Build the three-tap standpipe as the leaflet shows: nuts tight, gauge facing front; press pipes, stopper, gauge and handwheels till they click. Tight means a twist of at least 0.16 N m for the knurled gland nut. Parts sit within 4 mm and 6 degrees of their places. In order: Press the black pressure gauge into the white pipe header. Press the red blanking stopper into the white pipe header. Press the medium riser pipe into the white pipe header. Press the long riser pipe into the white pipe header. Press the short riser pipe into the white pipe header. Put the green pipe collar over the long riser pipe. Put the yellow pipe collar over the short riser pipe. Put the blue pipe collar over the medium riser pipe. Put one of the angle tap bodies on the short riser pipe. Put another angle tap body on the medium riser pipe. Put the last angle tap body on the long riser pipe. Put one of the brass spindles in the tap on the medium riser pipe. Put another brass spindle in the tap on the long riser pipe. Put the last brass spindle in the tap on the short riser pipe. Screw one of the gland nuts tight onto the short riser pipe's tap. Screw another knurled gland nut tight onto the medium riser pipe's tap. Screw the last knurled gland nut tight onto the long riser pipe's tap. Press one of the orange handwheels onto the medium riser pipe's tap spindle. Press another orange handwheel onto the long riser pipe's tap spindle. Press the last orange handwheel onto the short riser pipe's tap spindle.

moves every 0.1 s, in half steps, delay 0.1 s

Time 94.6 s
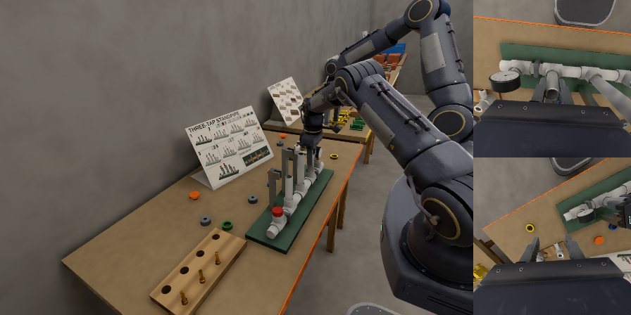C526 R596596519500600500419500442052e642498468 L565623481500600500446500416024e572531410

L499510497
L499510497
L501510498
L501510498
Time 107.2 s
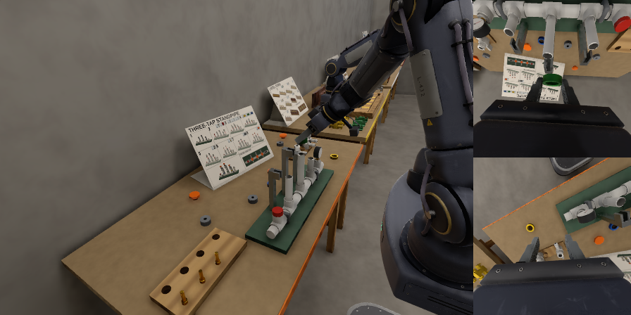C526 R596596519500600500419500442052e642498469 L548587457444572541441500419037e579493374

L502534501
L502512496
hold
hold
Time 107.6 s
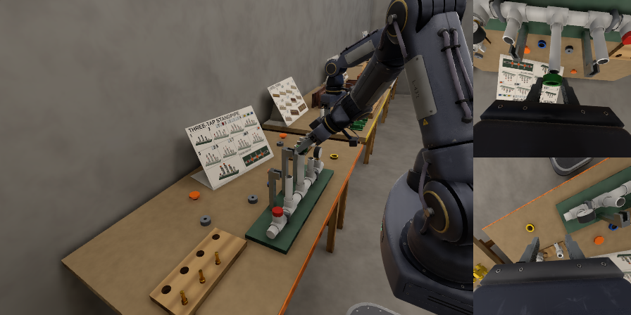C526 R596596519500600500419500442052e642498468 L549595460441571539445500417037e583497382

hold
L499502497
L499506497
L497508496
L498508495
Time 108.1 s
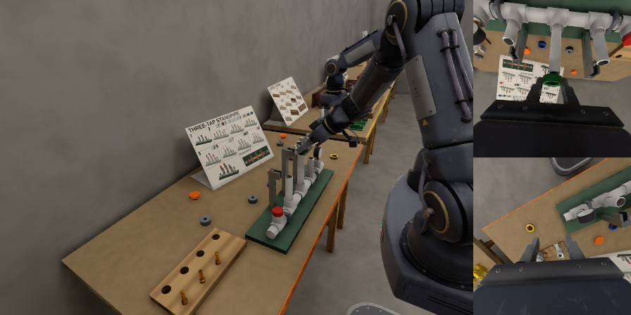C526 R596596519500600500419500442052e642498469 L549596460441571539445500417037e583497382

L498508495
L500508496
L501508498
L501508498
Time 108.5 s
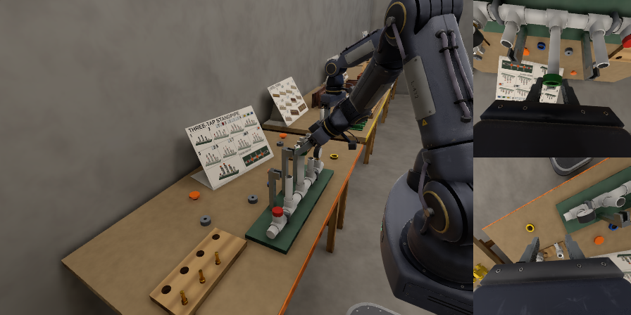C526 R596596519500600500419500442052e642498469 L548598459441571539445500417037e583498384

L499508497
L500508496
L502512496501500498500
L501508498
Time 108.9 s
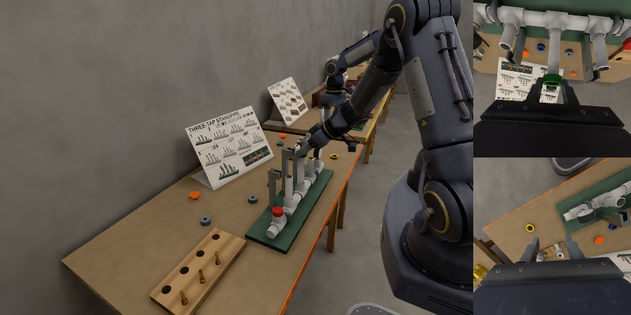C526 R596596519500600500419500442052e642498469 L548600459441571539445500417037e583499385

hold
hold
hold
L502516496
L502534496
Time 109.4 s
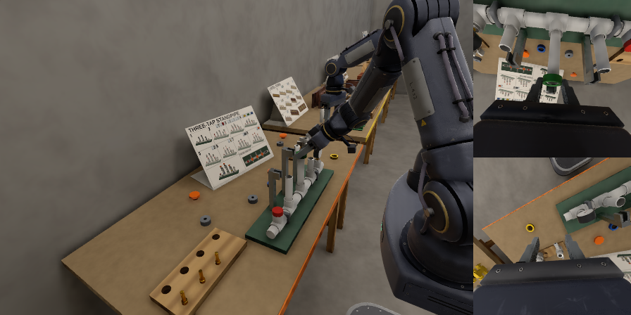C526 R596596519500600500419500442052e642498469 L548601459442571539445501417037e583499386

L502548496
L502554496
L501560498
L503560499
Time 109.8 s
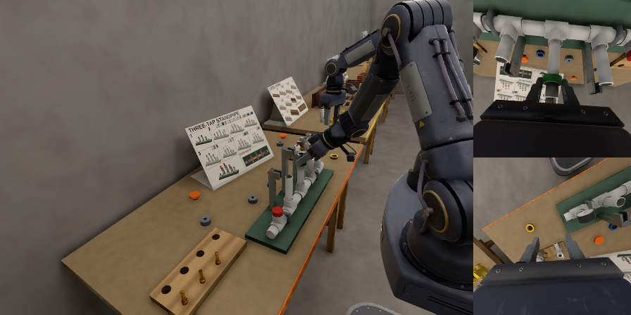C526 R596596519500600500419500442052e642498469 L548610459441571539445501417037e586504392

L503558499
L504558500
L504548500
L504538500
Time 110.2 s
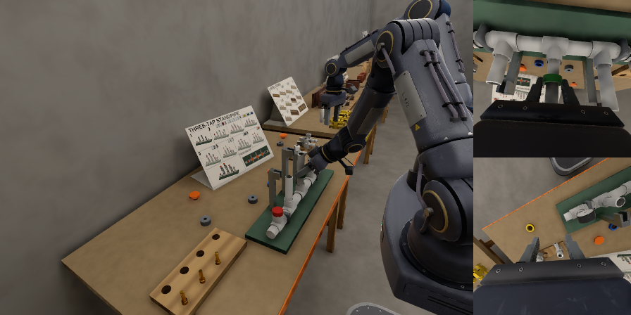C526 R596596519500600500419500442052e642498468 L548623459441571539445500417037e588512400

L504528500
L504522500
hold
L504502500
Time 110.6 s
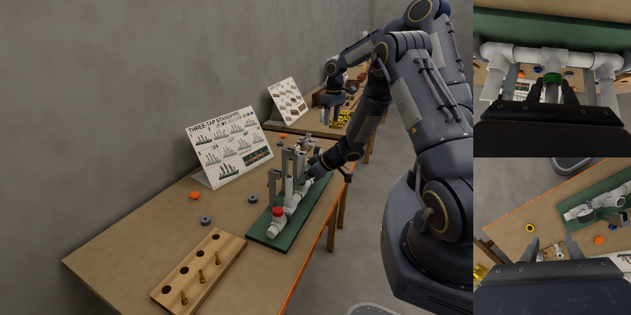C526 R596596519500600500419500442052e642498469 L548629459441571539445500416037e589517404

hold
hold
L501498498500500500500
hold
hold
hold
hold
L501498498
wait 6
L501498498500500500518
hold
hold
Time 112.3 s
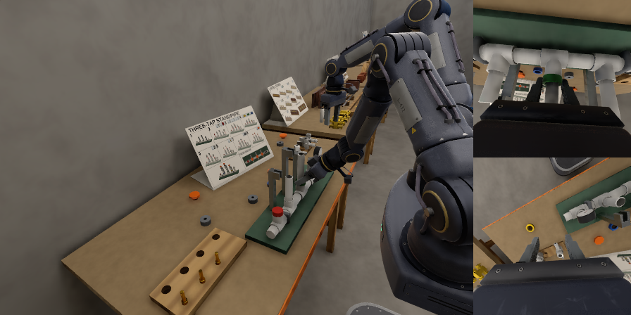C526 R596596519500600500419500442052e642498468 L548630459441571539445500416037e589517404

hold
hold
hold
hold
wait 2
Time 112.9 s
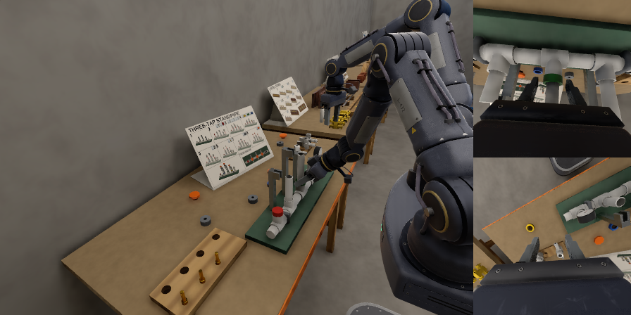C526 R596596519500600500419500442052e642498468 L548630459441571539445500416055e589517404

hold
L500500496
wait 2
L500498496503500499500
hold
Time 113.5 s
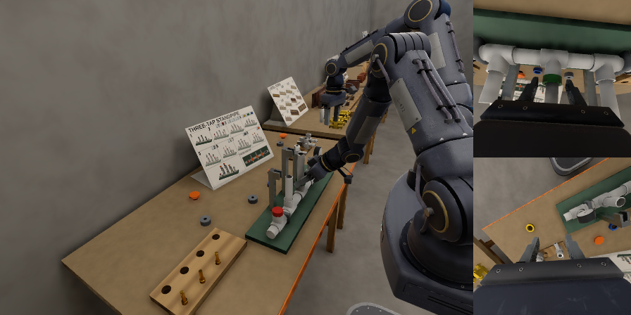C526 R596596519500600500419500442052e642498468 L548630459441571539445500416055e589517404

R503498499500500500511 L502496496
R516498521 L514484489
R533500547 L529466481
R545516567500498500500 L538450467498500499500
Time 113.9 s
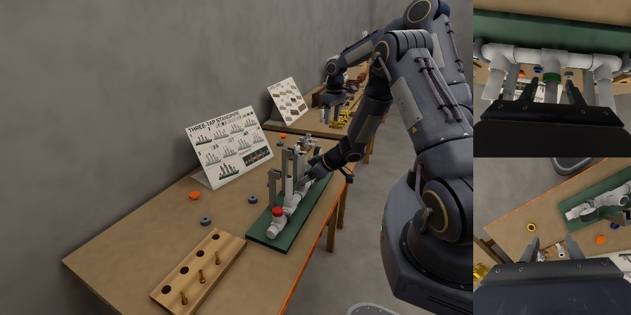C526 R598596522500600500419500442052e642499469 L550628458441571540445501416055e589516403

R550540576500494500500 L540440455495498496500
R543570563500492500500 L517438433492492489500
R533590547502492501500 L490442415487486480500
R523602536503494499500 L466454401485482472500
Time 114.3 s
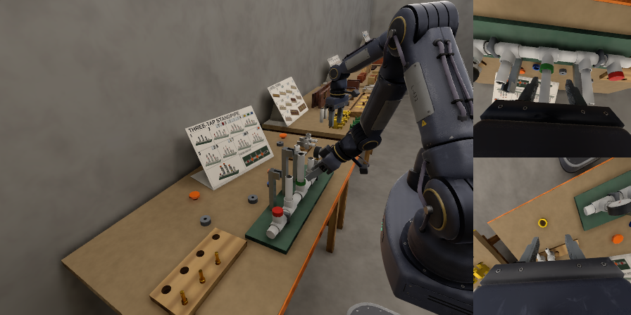C526 R607607536500600499421499439053e641506477 L555616448444575535448501415055e590505392

R519606534503496499500 L454462398485480471500
R515608529502494501500 L447468398486480473500
R515608523502492501500 L442472400488480474500
R510590512 L437478402489482477500
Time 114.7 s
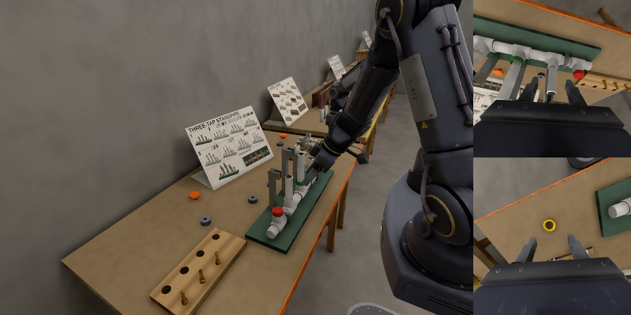C526 R610630543500600499424499435063e638518489 L546608428456588520460501409055e573494373

R505568503 L431482404490484480500
R503536499 L429486403494484481500
R503512499 L430488406495484482500
L426488406495486482500
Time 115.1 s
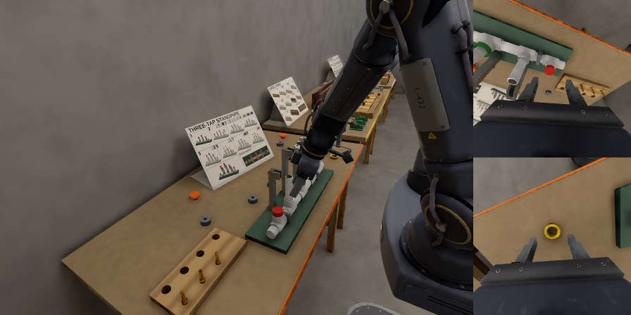C526 R612642545500600500425500434063e636528494 L532605408468594511471501404055e561491354

L424488409495488484500
R499498497500498500500 L423488411494490481500
L426486410494494479500
L428484411494498479500
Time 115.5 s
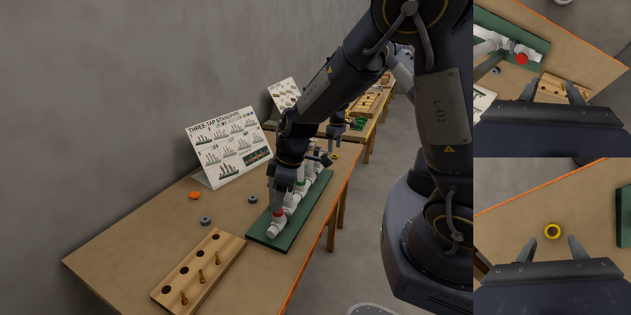C526 R612642545500600500425500434063e636528494 L516603390480598505479501402055e555491338

L430484415494500479500
L431484413495500482500
L433486409496500485500
L437488407496502489500
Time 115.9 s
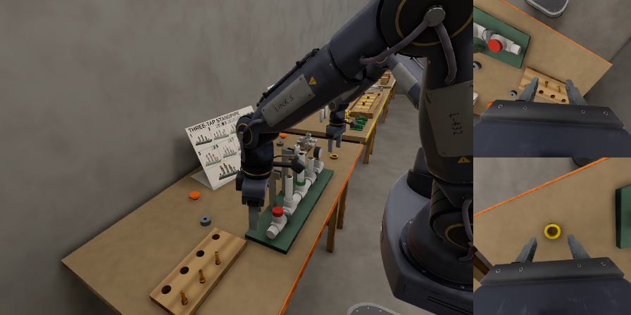C526 R611642545500600500425500434063e636528495 L501599373494600502479501402055e551493330

L438492405497502492500
L438492403498500495500
L438492403
L449492417
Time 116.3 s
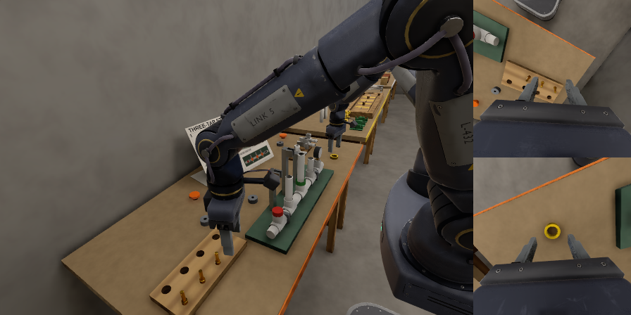C526 R611642545500600500425500434063e636528494 L488598353500600501479501402055e548496325

L461492434500500500500
L479494461
hold
L501498498
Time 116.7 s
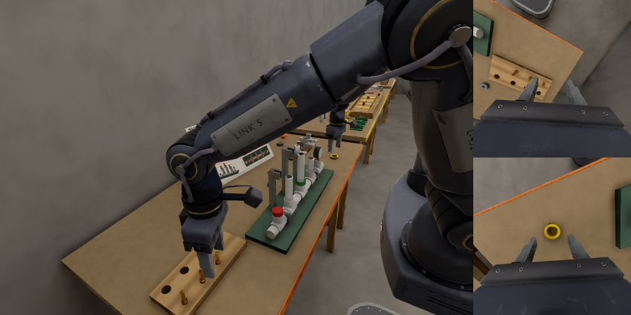C526 R611642545500600500425500434063e636528494 L481596342500600501479501402055e546498322

hold
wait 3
R500498496 L502500501
hold
hold
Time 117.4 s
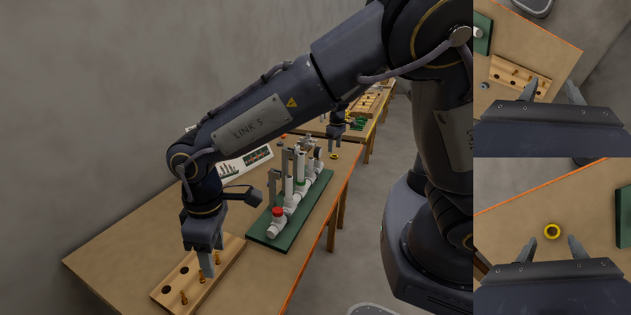C526 R611642545500600500425500434063e636528494 L481596342500600500479500402055e546498322

hold
R503524499
R503548499
R504556497
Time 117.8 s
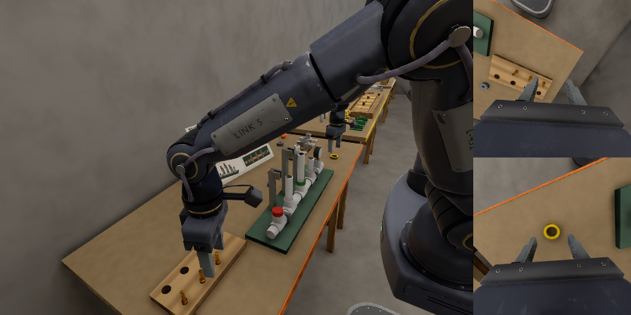C526 R611643544500600500425500434063e636529495 L481596343500600501479500402055e546498322

R503542499
R501522498
hold
hold
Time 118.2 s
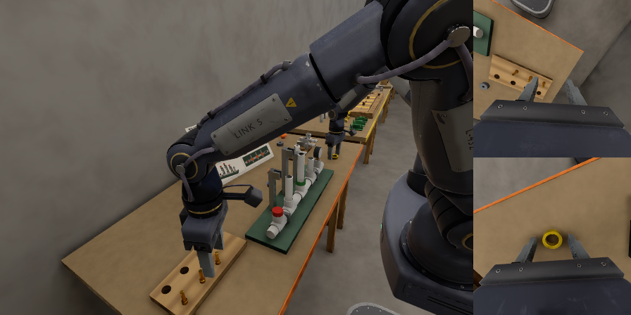C526 R612653544500600500425500434063e635535498 L481596343500600500479500402055e546498322

R501498498500500500464
hold
hold
hold
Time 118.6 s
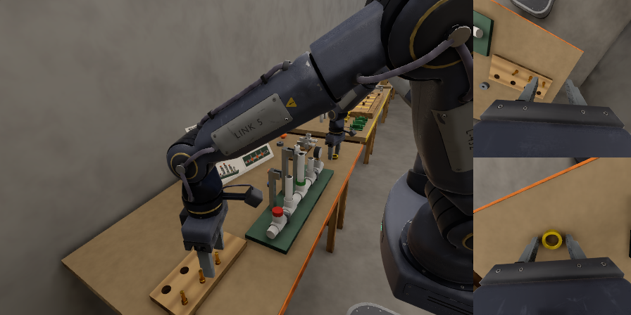C526 R611653544500600500425500434048e635535498 L481596343500600500479500402055e546498322

hold
hold
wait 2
R500468496
R495436491
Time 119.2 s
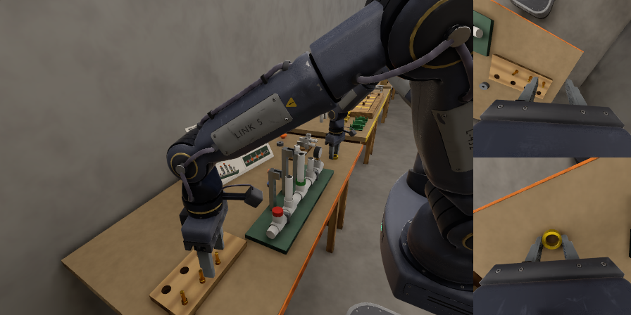C526 R611653544500600500425500434038e635535498 L481596343500600500479500402055e546498322

R487408480
R478398467500498500500
R467400453500496500500
R457408441500494500500
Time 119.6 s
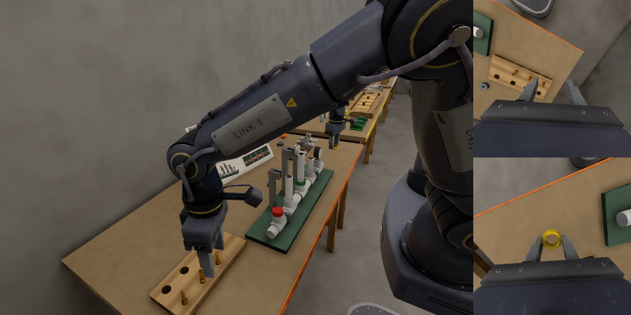C526 R608634540500600501426500433038e636523491 L481596343500600500479500402055e546498322

R453420432498494499500
R448424425498494499500
R447428423500494500500
R447432423e504458455
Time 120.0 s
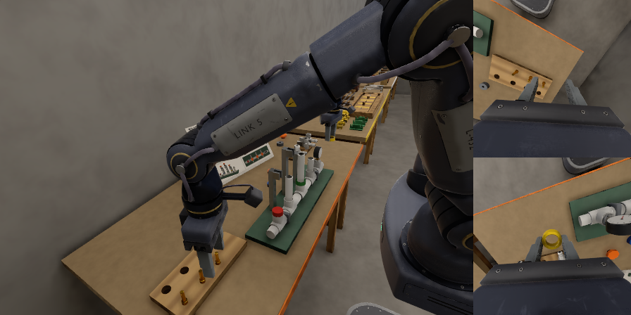C526 R597617526500600500429500430038e635509480 L481597343500600500479500402055e546498322

R444440419
R442448414497502501500
R437460411497506501500
R434474412500508500500
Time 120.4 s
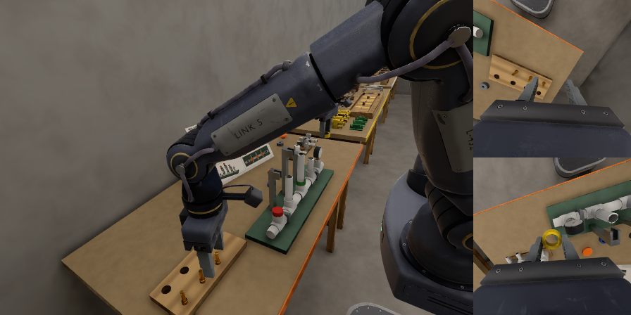C526 R585606509500600500429500430038e635501471 L481597343500600500479500402055e546498322

R431488408500506500500
R430500406500506500500
R437518411
R445534422
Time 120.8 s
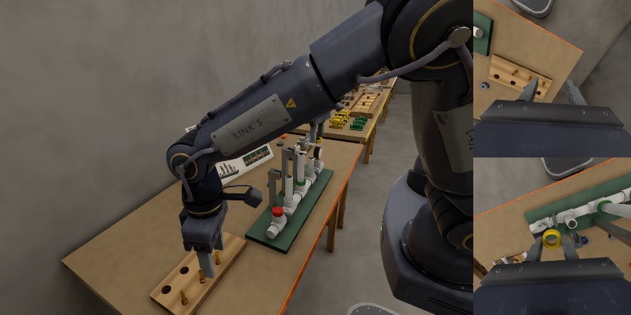C526 R571604490500600501425501434038e629498465 L481597343500600500479500402055e546498322

R467548450
R486550478
R498534495
hold
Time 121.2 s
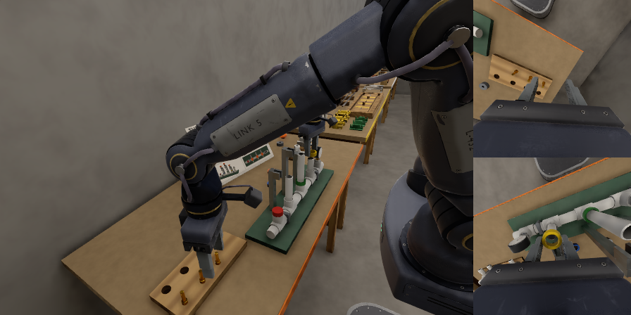C526 R564614481500600500425501434038e620501465 L481597343500600501479501402055e546498322

hold
hold
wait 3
R504500502
hold
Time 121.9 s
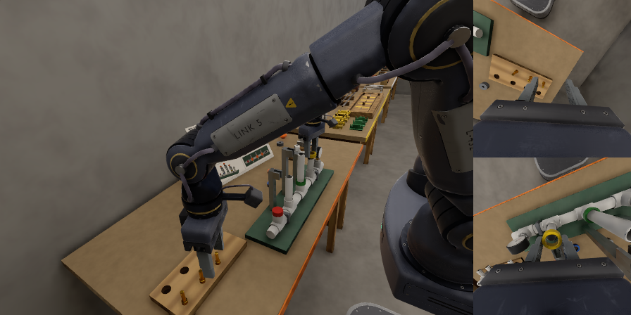C526 R564614481500600500425500434038e619501465 L481597342500600501479501402055e546498322

hold
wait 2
R500500500
R499502502
R501504503498502499500
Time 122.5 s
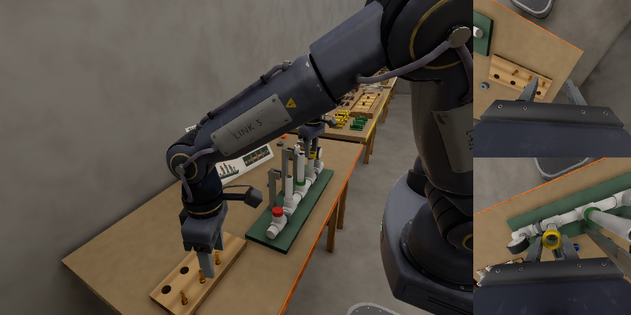C526 R564615482500600500425500434038e619501465 L481597342500600501479501402055e546498322

R501504503
R502506501
R503508499
R504510500
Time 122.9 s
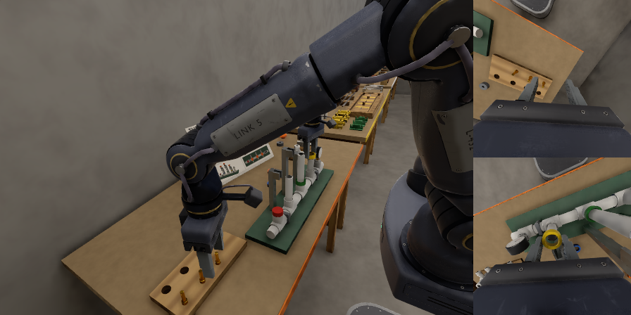C526 R564616482500600500425500434038e618502466 L481597343500600501479501402055e546498322

R503510499
R503512499
R503510499
R502512501
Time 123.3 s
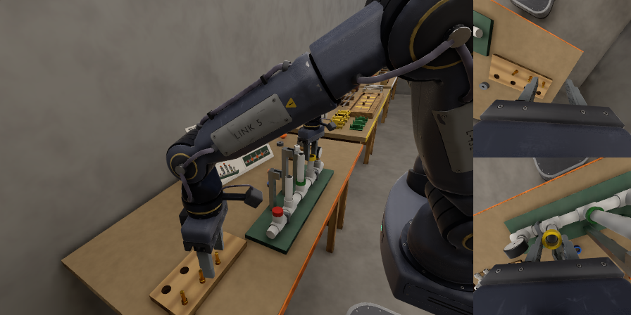C526 R564618482501600500425500434038e617503467 L481597342500600501479501402055e546498322

R502510501
R503510499
R503510499
R503512499
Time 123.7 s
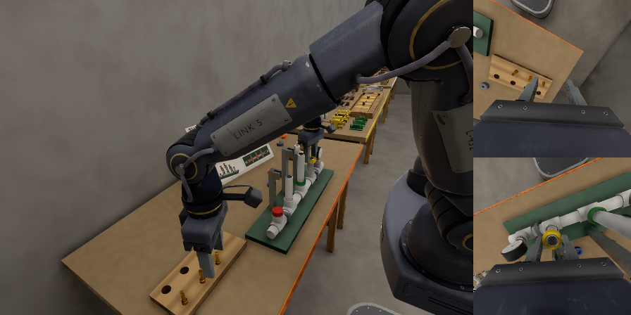C526 R564621482500600500425500434038e616504467 L481597342500600501479501402055e546498322

R503512499
R503510499
R503510499
R503510499
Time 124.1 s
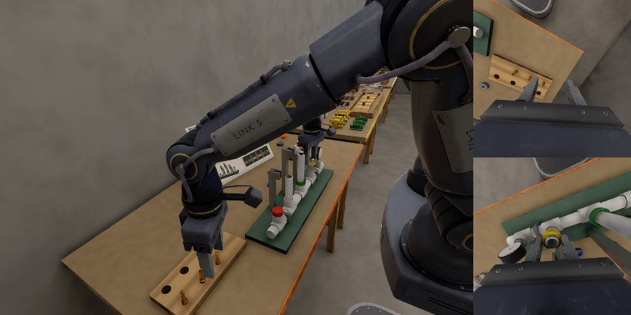C526 R564623482500600500425500434038e614505468 L481597343500600501479501402055e546498322

R501512498
R501512498
R500512500
R502510501
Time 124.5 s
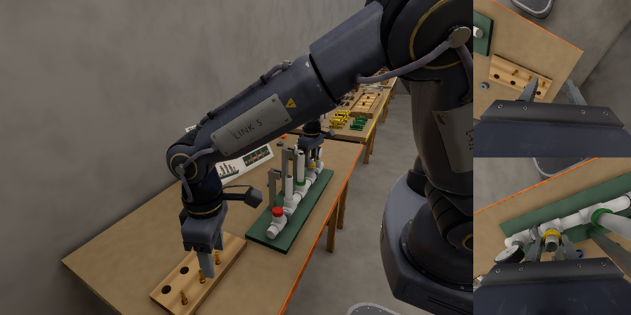C526 R564626482501600500425500434038e613507469 L481597343500600501479501402055e546498322

R502510501
R503510499
R503510499
R503510499
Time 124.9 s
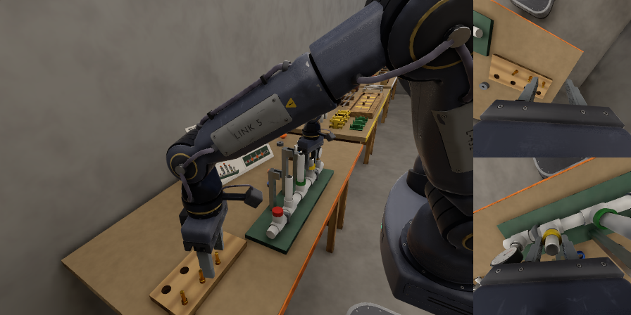C526 R564628482501600500425500434038e611508469 L481597343500600501479501402055e546498322

R502512501
R502512501
R503510499
R503506499
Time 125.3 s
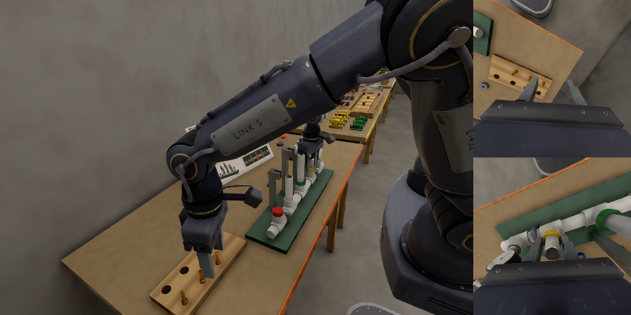C526 R564631482500600500425500434038e610509470 L481597343500600501479501402055e546498322

hold
hold
R502498501
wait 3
R503500499500500500517
hold
hold
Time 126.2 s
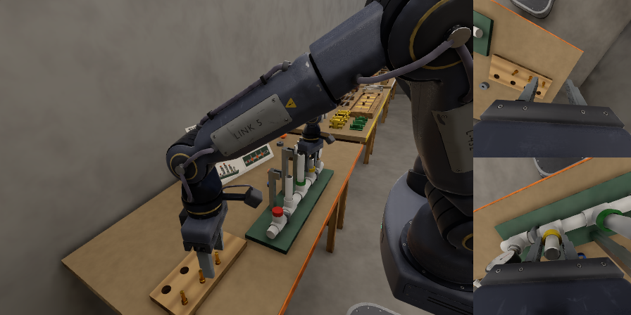C526 R564631482501600500425500434038e610509470 L481597342500600501479501402055e546498322

hold
hold
hold
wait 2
R500476500
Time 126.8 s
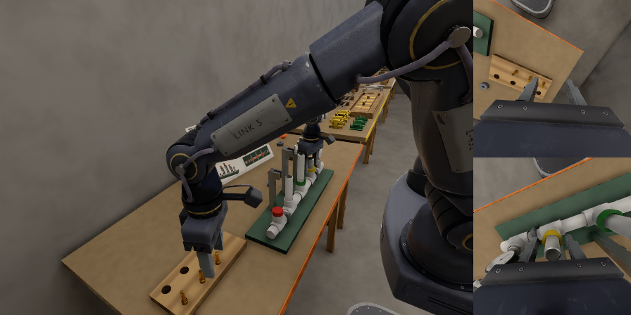C526 R564631482501600499425500434055e610510470 L481597343500600501479501402055e546498322

R499452497
R501434498
R503430499502496501508
R496416505505482504500
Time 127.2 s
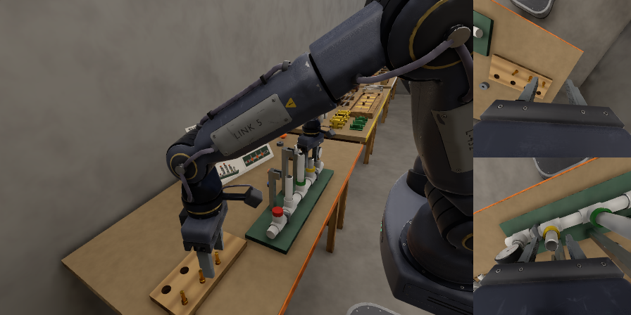C526 R564623482500600500425500434055e614505468 L481597342500600501479501402055e546498322

R482406509508466511500
R468418515514444518500
R455440518515430523500
R442456523514420527500 L502498501
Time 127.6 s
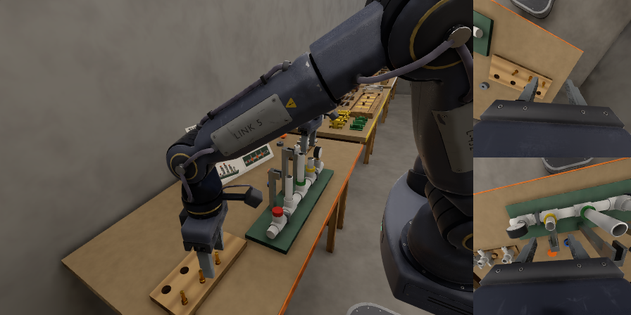C526 R560606483493600505442500419063e624499464 L481597342500600501479501402055e546498322

R432468525508418529500
R421482526503418530500
R410494525500418531500
R415514519498420532500
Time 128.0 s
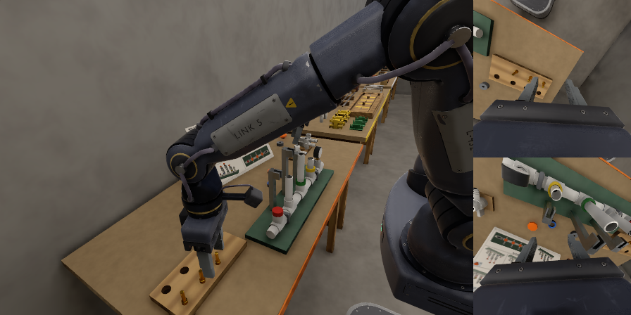C526 R546599488471596501495499400063e628502470 L481596343500600501479501402055e546498322

R428534511492422534500
R443550503485424535500
R455560496479426534500
R466582492476432531500
